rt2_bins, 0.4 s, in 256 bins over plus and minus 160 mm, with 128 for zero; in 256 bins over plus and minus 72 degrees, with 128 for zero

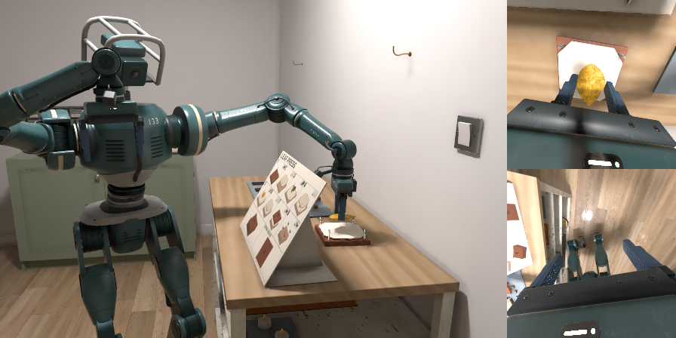R 398 -125 334, 0 0 -100, 0 -100 0, 110. L 470 546 80, -1 -1 -100, -84 54 0, 50. Base. Camera 1360 -336 516, -83 51 -23, 53 85 0

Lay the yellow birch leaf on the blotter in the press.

0 128 128 128 128 128 128 0 130 128 123 128 128 127 142 128 128 128
